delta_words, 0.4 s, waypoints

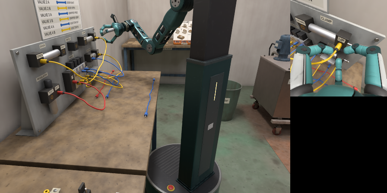R -294 180 1370, -92 33 -23, -12 30 95, 31, tips 0 -24 136, 20 12 136, -21 12 136. Base. Camera 1290, -1 42 91, 100 2 0

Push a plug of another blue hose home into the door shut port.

R right 26 up 19 away 15 open 1t500500500i500500500m500500500 B500500500
